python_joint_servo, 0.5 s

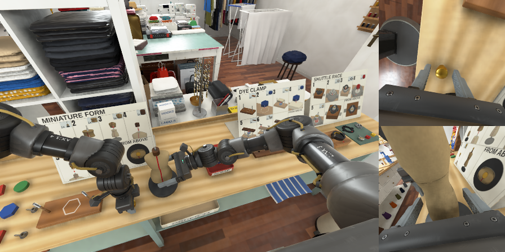R joints 67 31 -112 97 6 17 -121, 463 28 87, -2 96 -26, 100 2 0, 91. L joints 91 17 -125 118 -59 -15 100, 397 150 22, 0 0 -100, 100 5 0, 50. Torso joints 805. Base. Camera 131 -18 655, 70 -16 -69, -22 -97 0
right.servo_j([1.173, 0.534, -1.957, 1.700, 0.102, 0.301, -2.113])
right.gripper.move(0.091)
left.servo_j([1.591, 0.289, -2.173, 2.065, -1.026, -0.255, 1.747])
left.gripper.move(0.050)
torso.move(0.805)
base.move(0.000, 0.000, 0.000)

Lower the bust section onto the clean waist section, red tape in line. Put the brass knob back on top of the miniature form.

right.servo_j([1.173, 0.536, -1.957, 1.700, 0.102, 0.303, -2.114])
right.gripper.move(0.032)
left.servo_j([1.590, 0.288, -2.172, 2.064, -1.027, -0.255, 1.748])
left.gripper.move(0.000)
